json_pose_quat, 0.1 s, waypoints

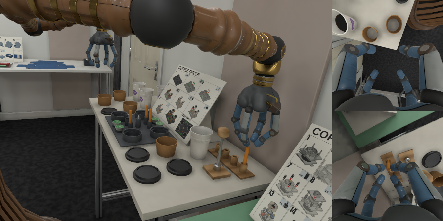R 791 -444 133, 0 0 -100, -37 93 0, 30, tips 0 -25 179, 25 0 179, 0 25 179, -25 -1 179. L 483 479 217, 0 0 -100, -51 -86 0, 96, tips 0 58 179, 58 0 179, 0 -57 179, -57 0 179. Base. Camera 222 -972 453, 41 85 -33, 91 -41 9
{"right": {"position": [0.791, -0.444, 0.133], "rotation": [0.002, -0.189, 0.982, -0.001], "gripper": 0.030, "thumb": [0.000, -0.025, 0.179], "index": [0.025, 0.000, 0.179], "middle": [0.000, 0.025, 0.179], "ring": [-0.025, -0.001, 0.179]}, "left": {"position": [0.483, 0.479, 0.217], "rotation": [0.002, 0.965, -0.264, 0.001], "gripper": 0.096, "thumb": [0.000, 0.058, 0.179], "index": [0.058, 0.000, 0.179], "middle": [0.000, -0.057, 0.179], "ring": [-0.057, 0.000, 0.179]}, "base": [0.000, 0.000, 0.000]}

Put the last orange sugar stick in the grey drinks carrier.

{"right": {"position": [0.790, -0.443, 0.117], "rotation": [0.002, -0.189, 0.982, 0.000], "index": [0.024, 0.000, 0.179]}, "left": {"rotation": [-0.003, 0.965, -0.264, 0.006], "thumb": [0.000, 0.058, 0.178]}, "base": [0.000, 0.000, 0.001]}
